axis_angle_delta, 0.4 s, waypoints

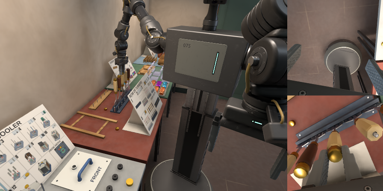R -45 -615 269, -1 0 -100, -100 -6 1, 23. L 581 252 465, 0 0 -100, 0 -100 0, 110. Camera 917 219 747, -74 -48 -47, -56 83 3

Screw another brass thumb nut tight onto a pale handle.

right position: 0.0 0.0 0.0; rotation: -0.64 -0.71 -0.28 0.2; gripper: 3.8
left position: 0.0 0.0 0.0
